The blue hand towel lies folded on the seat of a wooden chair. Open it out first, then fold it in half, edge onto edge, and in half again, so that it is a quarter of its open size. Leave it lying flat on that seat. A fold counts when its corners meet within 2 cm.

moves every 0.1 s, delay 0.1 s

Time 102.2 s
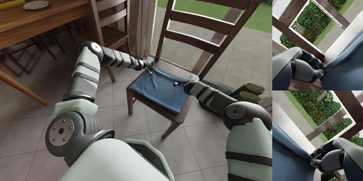C556 R596641362524591534552458574013t513527604i518552606m503553606r488557604e574566270 L531641403525591535447542426014t512473604i517447606m503446606r488444604e458564337

R501496499t499492500i499508500m500506500 L500496499t501508500i500494500m501495500r501496498
R501495500t500499500 L500495499t500501500i500499500m500498500
R500491499i500498501 L500491499
R500486498m500499500 L499486499
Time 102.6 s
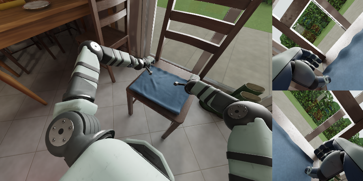C556 R597640362524591534552458574035t512515604i517563605m503562605r490562602e574566270 L531640403525591535448542426035t513485604i518437605m504438605r489438602e457563337

R501478494 L495477499
R502470490 L490470499
R503465484 L484465497
R502468481 L482467494e475485492
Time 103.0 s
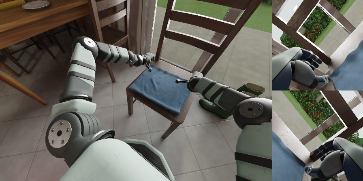C556 R597629359525591534552458574032t512517604i517562605m503562605r490562602e577553266 L528629403525590535448543426032t513483605i518438605m503439605r489438602e451556335

R501479486 L488479495e483493495
hold
L500500500
hold
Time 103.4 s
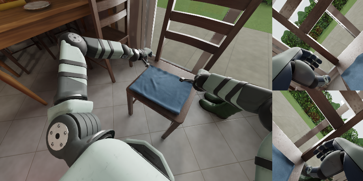C556 R598623355525591534552458574032t512517604i517562605m503561605r490562602e579548264 L524622402525591534448542426032t513483605i518438605m503439605r489438602e446554334

hold
hold
R500498499e503503499 L499498499
hold
hold
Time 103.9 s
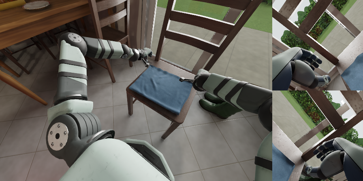C556 R598622355525591534552458574032t512517604i517562605m503561605r490562602e579548263 L524622402525591534448542426032t513483605i518438605m503439605r489438602e445554333

hold
R495499493499492499500 L512499493504506504500
R491500486497484499500 L523499486508513507500
R491499483497482499500 L528499483509515508500
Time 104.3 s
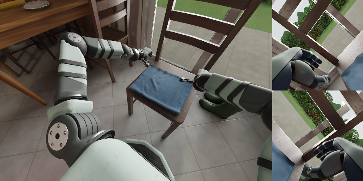C556 R597622354524591534549458577032t512517604i517562605m503561605r490562602e580547262 L526622401524590535444543429032t513483605i518438605m503439605r489438602e447553333

R490500484497482498500 L528500484509515508500
R489500484496482498500 L529501484509515508500
R489500483496482499500 L529501484509516508500
R489500483496482499500 L529501484509515507500
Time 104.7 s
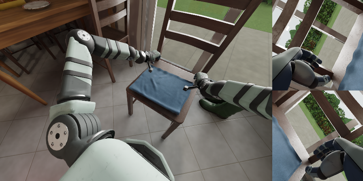C556 R592623347517592535525462589032t512517604i517562605m503561605r490562602e585540256 L538622395522588542425543450032t513483605i518438605m503439605r489438602e455551334

R489501483497481498500 L529501484509515507500
R489502483497481498500 L530501483509515508500e523501501
R489501483496482499500 L530502483509515508500
R488501482496482499500 L531502483509515508500
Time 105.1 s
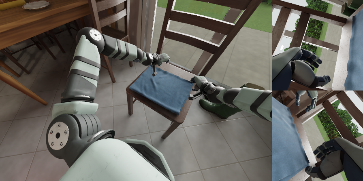C556 R587624340510594533499467594032t512517604i517562605m503561605r490562602e589536250 L550623389522585548411538474032t513483605i518438605m503439605r489438602e464551335

R488502482497482499500 L531502483509515508500
R488503482497482498500 L532503482509515508500
R488503482496482498500 L532504482509515507500
R488504481496482499500 L532505482509515507500
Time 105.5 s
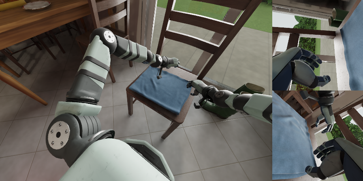C556 R581625333503595530473472592032t512517604i517562605m503561605r490562602e592535247 L564625382524581554404529500032t513483605i518438605m503439605r489438602e476550333

R487506481496482499500 L533506482508515508500
R487508481496482498500 L534508481508515508500
R486509480496482498500 L534509481509515508500
R486511479496482498500 L535511481509515508500
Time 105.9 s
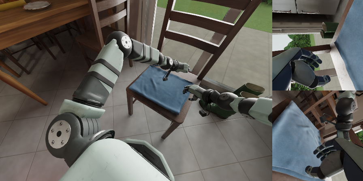C556 R575628323498597524445479581032t512517604i517562605m503561605r490562602e593535246 L581628373529576558405514529032t513483605i518438605m503439605r489438602e493553328

R486512480496482499500 L536511482509515507500
R485513479496482499500 L537513481509515507500
R486512481497483498500 L535512481508514507500
R491507488498490499500 L522507487505509504500
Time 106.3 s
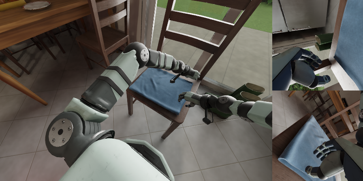C556 R568634314494598517425485564032t512517604i517562605m503561605r490562602e592537248 L597634365534572561414499551032t513483605i518438605m503439605r489438602e508561321

R496502495
L499499500500500500500
hold
R500500500
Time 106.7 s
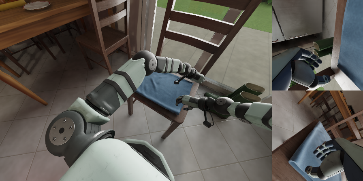C556 R567635312494599516421486560032t512517604i517562605m503561605r490562602e592537248 L601635363536571561417495555032t513483605i518438605m503439605r489438602e510563320

hold
L499499499
hold
R499500500
hold
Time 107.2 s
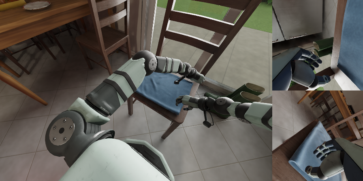C556 R567635312494599516421486560032t512517604i517562605m503561605r490562602e592537248 L601635363536571561417495555032t513483605i518438605m503439605r489438602e510563320

hold
hold
R501516500 L498515500
R501531501 L497529501
R501530501 L498529500
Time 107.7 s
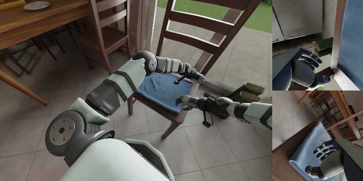C556 R567638313494599516421486560032t512517604i517562605m503561605r490562602e593540250 L601637364536571561417495555032t513483605i518438605m503439605r489438602e510564321

R500517500 L499516500
R499506499 L499506499
hold
hold
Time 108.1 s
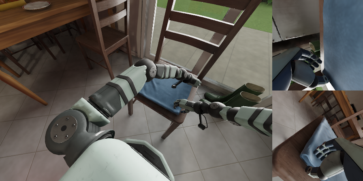C556 R567646313494599516421486560032t512517604i517562605m503561605r490562602e594546253 L600646363536571561417495555032t513483605i518438605m503439605r489438602e511571320

Rt501501501i501500500
hold
hold
L499500500
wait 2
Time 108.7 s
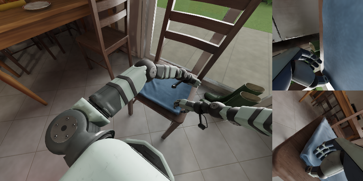C556 R567646313494599516421486560032t512517605i518562605m503561605r490562602e594546253 L600646364536571561417495555032t513483605i518438605m503439605r489438602e511572320

hold
Rt501504500i500497500m500496500r500496500 Lt500496500i500503500m500504500r500503500
Rt500506500i500495500m500495500r500495500 Lt500494500i500504500m500506500r500505500
Rm500495500r500495500 Li500504500
Rt500507500i500495500m500495500r500495500 Lt499495500i500504500m500506500r500505500
Rt501506500i500495500m500495500r500495500 Lt499496500i500504500m500506500r500505500
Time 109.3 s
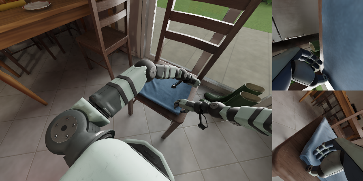C556 R567646313494599516421486560026t512520605i518558605m503558605r490558602e594546253 L600646364536571561417495555023t513479605i518442605m503443606r489442602e511572320

Rt501506500i500494500m500494500r500495500 Lt500496500i500504500m500506500
Rt501507500i500494500m500494500r500495500 Lt500496500i500504500m500506500r500505500
Rt501508499i500493499m500494499r500495500 Lt500495500i500504500m500506500r500505500
R500502499t501507499i500493499m500494499r500494500 Lt500495500i500504500m500506500r500505500
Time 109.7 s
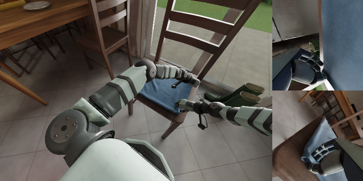C556 R567646313494599516421486560016t512524605i518554606m503552606r490552602e594546253 L600646364536571561417495555013t513474605i518446605m503450606r489447602e511572320

Rt500507499i500492499m500493499r500494500 Lt500495500i500505500m500506499r500505500
Rr500494500 Lt500495500i500505500m500506499r500505500
Rt500506499i499499499m500494499r500494500 Lt500495500i500505500m500506500r500505500
R501502498499500499500t501509497i499493498m501496498 Lt500495500i500505500m500505500r500505500
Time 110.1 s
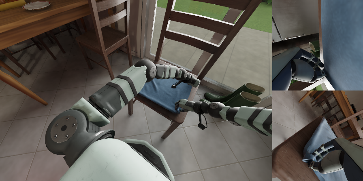C556 R567646313494598516421485560008t512529605i518550606m503548606r490545603e594546253 L600646364536571561417495555002t513469605i518452605m503457605r489453602e511572320

Rt503524490i499485494m501492496 Lt500495500i500505500r500505500
Rt505536480i499477490m501488493r500498499 Lt500494500i500505500r500505500
Rt506536478i498477489m501488494 Lt500493499i500506498r500504500
Rt506534479 Lt500494499i500503499
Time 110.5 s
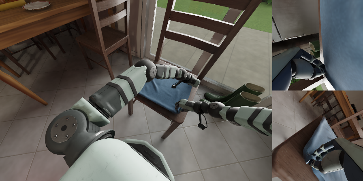C556 R567646313494599516421486560001t512533604i518547605m503546605r490542603e594546253 L600646364536571561417495555000t513465606i518456606m503461606r489459602e511572320

Lt502480493i499511496m501506497
Lt504466483i497518491m501510494
Rr500499500 Lt507457474i496523487m502513492
hold
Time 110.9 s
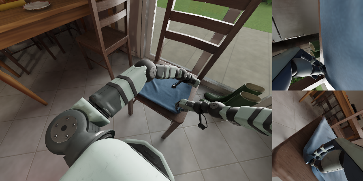C556 R567646313494599516421486560000t513534604i519546605m506547605r490541602e594546253 L600646364536571561417495555000t512461605i519460605m504462606r489462602e511572320

Lt507463476
hold
Lm502511493
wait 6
Lt507467478
hold
R499497498 L499495500
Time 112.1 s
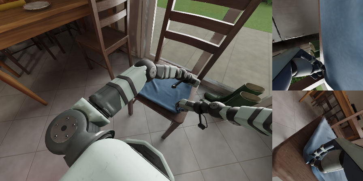C556 R567646313494599516421486560000t513534604i519546605m506547605r490541602e594546253 L600646364536571561417495555000t512456603i519460605m503463605r489462602e511572320

R498488499 L497486500e494492505
R496475501 L495473501e492481506
R494462503 L493461503
R491454504 L491455504
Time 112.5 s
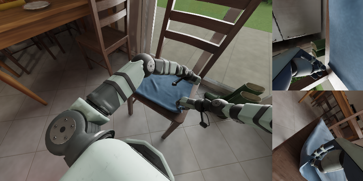C556 R566638313494599515421486560000t513534604i519546605m506547605r490540602e592541251 L599638364536571561416495555000t512455603i519460605m503463605r489462602e508566321

R489452505e491472486 L489453506
R482454509501500499500 L483455510t501508501i499499500m500495500r500496500
R473459513502500497500 L474459515498500501500t500508501i500498500
R463467517503500493500 L466467520497500501500
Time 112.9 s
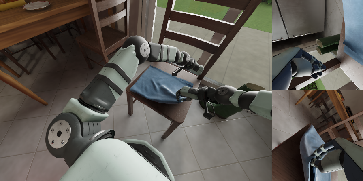C556 R558617318496599517421487560000t513534604i519546605m506547605r490540602e584526245 L591617369535572560416495555000t512457603i519457606m503461605r489459602e499548323

R456476520504501490500 L460475524495500501500t500502499i500503499m500499500
R463486516504501491500 L466485519t499502500
R481494508 L482494509498500500500t499502500i500503500
hold
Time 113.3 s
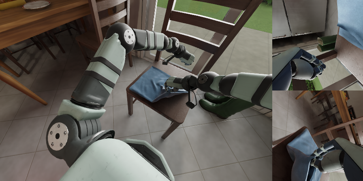C556 R545610324508597521420493560000t513534604i519546605m506546605r490540602e572520247 L579610377535574557416497555000t512458602i520457606m503461604r489458602e491544326

Lt498503500i500502500m500498501
Lt498504500i500501500
hold
R500499499 L500499499t498503500i500501500
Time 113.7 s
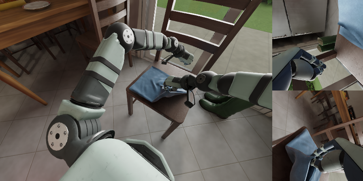C556 R545610325507597521421493560000t513534604i519546605m506546605r490540602e571520248 L579610377535575557416497555000t512459601i520458606m503461604r489458602e490543326

Lt497502500m499498501
R504502496 L501501497499500501500t497503500i501500500m499497501
R514511489499500502500 L505505489498500503500t497510501i502495501m499491502r500494501
R524520482497500505500 L510510481497500505500t497521502i502485503m499486502r500487501
R527526480497499506500 L512513478496500505500t497526502i502479503m498479503r500484500
